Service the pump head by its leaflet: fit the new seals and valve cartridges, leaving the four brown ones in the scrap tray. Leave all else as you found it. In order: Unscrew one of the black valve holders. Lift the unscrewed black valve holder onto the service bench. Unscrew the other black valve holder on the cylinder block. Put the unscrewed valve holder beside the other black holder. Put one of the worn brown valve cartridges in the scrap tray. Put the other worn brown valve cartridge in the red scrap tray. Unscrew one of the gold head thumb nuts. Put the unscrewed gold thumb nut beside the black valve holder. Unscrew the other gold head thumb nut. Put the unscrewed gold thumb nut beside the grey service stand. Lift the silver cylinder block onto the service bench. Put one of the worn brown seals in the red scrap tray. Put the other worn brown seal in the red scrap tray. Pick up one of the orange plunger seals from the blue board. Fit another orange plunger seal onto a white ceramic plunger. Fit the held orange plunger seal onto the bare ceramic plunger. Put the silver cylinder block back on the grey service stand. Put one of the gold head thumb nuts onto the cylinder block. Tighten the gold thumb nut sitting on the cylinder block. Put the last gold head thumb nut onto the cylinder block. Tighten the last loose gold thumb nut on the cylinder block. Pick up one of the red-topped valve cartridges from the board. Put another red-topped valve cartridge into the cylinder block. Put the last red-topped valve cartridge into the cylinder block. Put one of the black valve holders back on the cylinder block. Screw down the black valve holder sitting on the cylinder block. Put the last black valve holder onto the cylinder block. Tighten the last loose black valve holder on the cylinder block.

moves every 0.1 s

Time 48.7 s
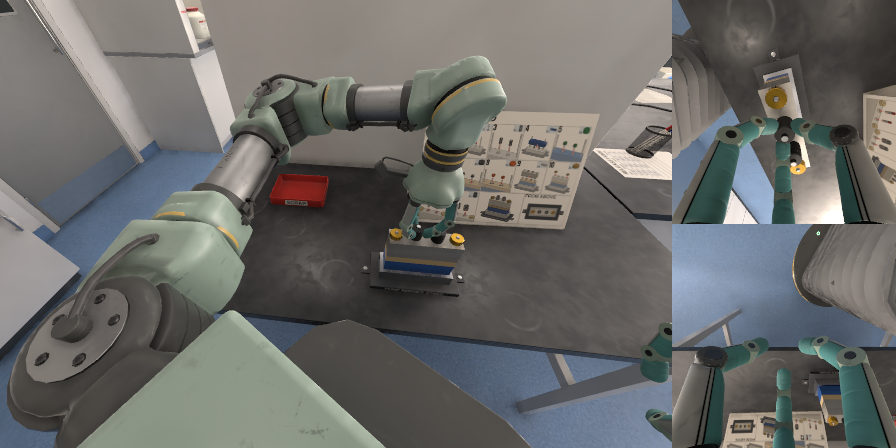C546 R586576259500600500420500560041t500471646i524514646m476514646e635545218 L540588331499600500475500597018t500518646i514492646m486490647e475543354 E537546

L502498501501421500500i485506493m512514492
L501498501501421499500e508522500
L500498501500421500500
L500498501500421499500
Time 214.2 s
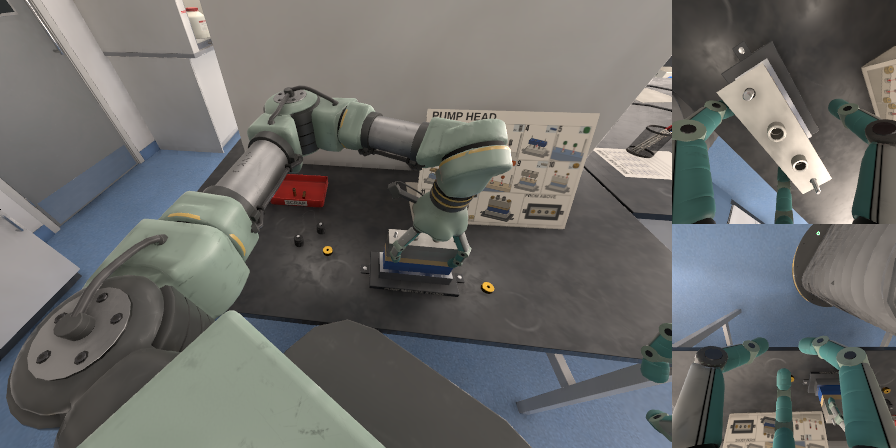C546 R586576259500600500420500560041t500471646i524514646m476514646e635545218 L545601330501599516511484598111t500563646i555468647m445468647e482546353 E537546

hold
hold
Lt500489500i491505500m508505500
Lt500474500i482511500m518511500
Lt500485504i482510500m518510500
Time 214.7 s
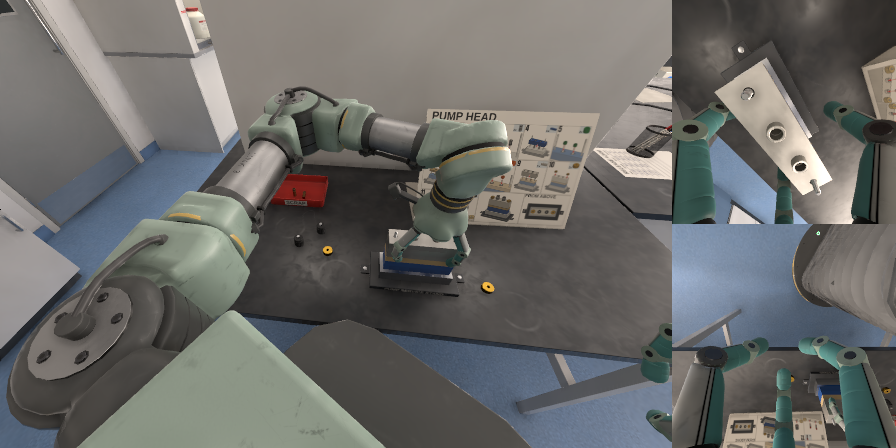C546 R586576259500600500420500560041t500471646i524514646m476514646e635545218 L545601330501599516511484598102t500558647i551471647m448470647e482546353 E537546

Lt500487504m513507500
Lt500487503i486509499m515510498
Lt500481500i487511498m515511497
Lt500479498i488511497m514512496
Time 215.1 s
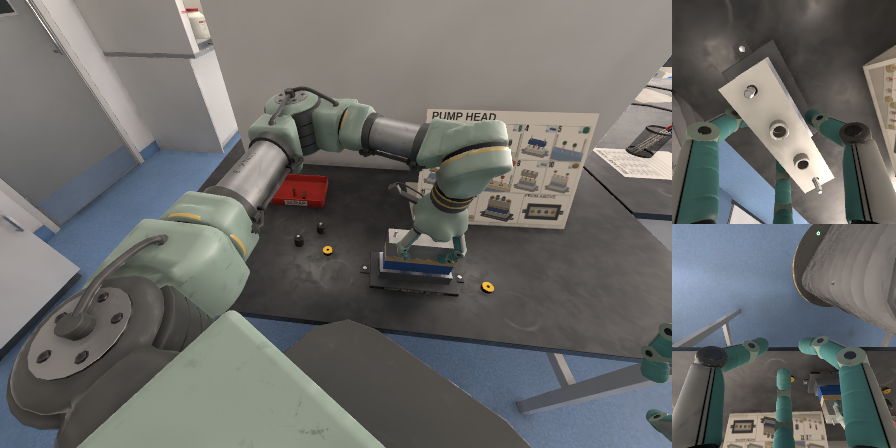C546 R586576259500600500420500560041t500471646i524514646m476514646e635545218 L545601329501599515512485598058t500533651i533479647m467479646e482546353 E537546

Lt500479497i497507499m505508499
Lt500478495i501507499m499508499
Lt500477494i505508499m494509500
Li508511499m490511500
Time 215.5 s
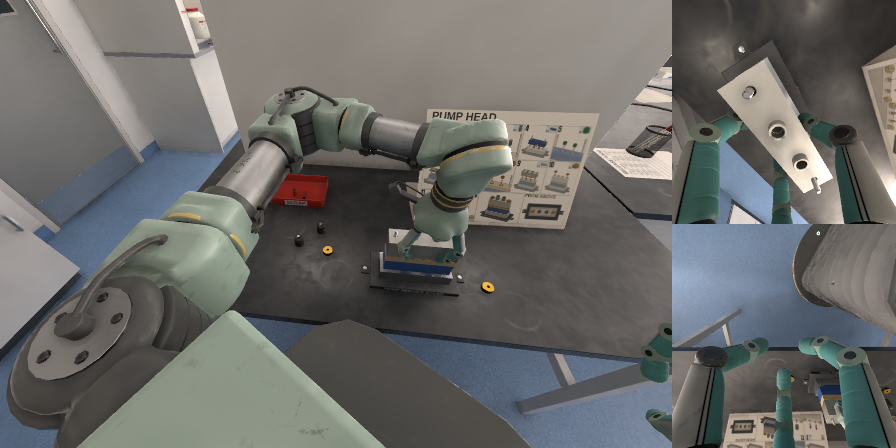C546 R586576259500600500420500560041t500471646i524514646m476514646e635545218 L546601330501599515511484598054t500526651i532477646m469476646e482546353 E537546

Li510511498m488510500
Lt500480493i510511499m486509500
hold
hold
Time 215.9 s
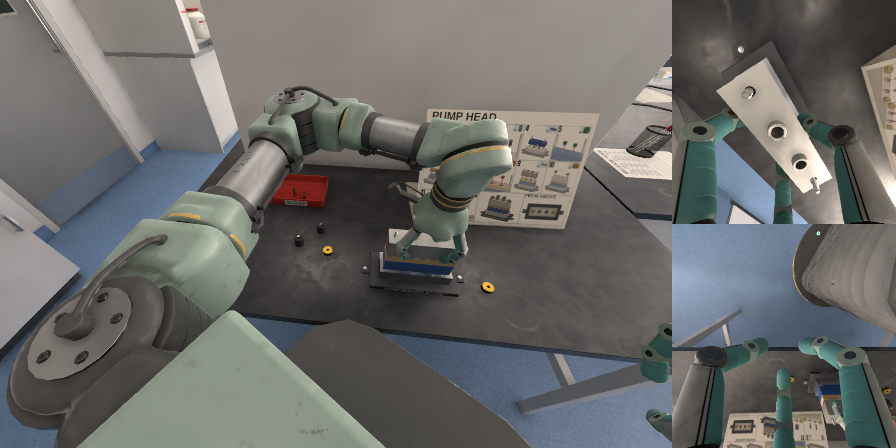C546 R586576259500600500420500560041t500471646i524514646m476514646e635545218 L546601330502599516511484598062t500526652i537476646m461475647e482546353 E537546

hold
L498499499
L498498499
L498495499
L498492499
L499488499
